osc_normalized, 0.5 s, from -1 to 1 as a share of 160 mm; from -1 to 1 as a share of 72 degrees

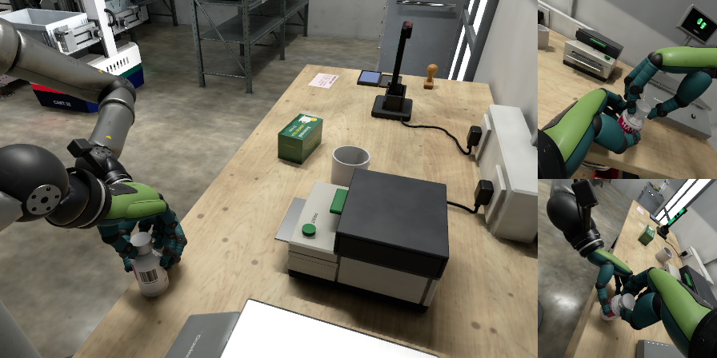R 486 86 104, -3 4 -100, 17 99 3, 20, tips 11 30 123, 24 64 125, 4 66 125, -12 60 121, -27 62 109. L 489 90 58, 41 -80 -43, -90 -43 -7, 37, tips 18 -21 124, 22 -72 126, 4 -73 126, -12 -70 121, -28 -65 110. Camera 804 -209 502, -28 75 -59, 94 34 -1

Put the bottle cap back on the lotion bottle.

[-0.007, 0.012, -0.002, 0.003, 0.002, -0.580, 0.90, 0.007, -0.002, 0.004, 0.000, 0.000, 0.000, -0.001, -0.006, 0.001, 0.000, 0.000, 0.000, 0.000, 0.000, 0.000, 0.001, -0.001, 0.002, 0.000, 0.000, 0.000, 0.53, 0.000, 0.000, 0.000, 0.000, 0.000, 0.000, 0.000, 0.000, 0.000, 0.000, 0.000, 0.000, 0.000, 0.000, 0.000]
